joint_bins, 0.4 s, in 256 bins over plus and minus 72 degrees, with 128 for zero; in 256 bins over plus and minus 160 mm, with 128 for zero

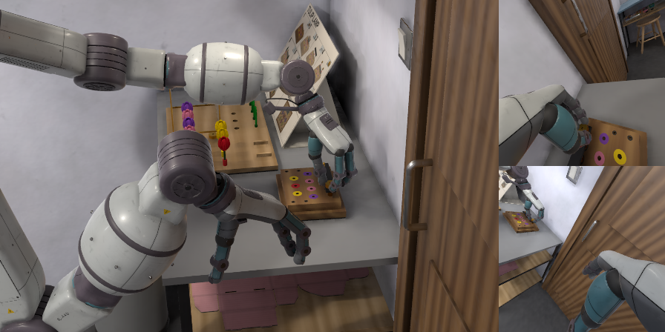R joints 20 0 31 137 15 -112 -22, 468 -377 257, 0 0 -100, 100 0 0, 119, tips 21 -13 152, 30 130 154, 6 130 155. L joints 68 16 -57 47 81 -58 -53, 862 57 79, 1 0 -100, -40 92 0, 12, tips 26 -41 153, 34 -75 154, 8 -71 153. Torso joints 554. Base. Camera 8 -1395 1068, 36 80 -49, 90 -42 -3

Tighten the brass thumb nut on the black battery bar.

128 128 128 128 128 128 128 255 128 128 128 128 128 128 128 128 128 128 128 128 128 128 128 128 30 132 153 138 130 114 133 128 120 131 128 128 128 128
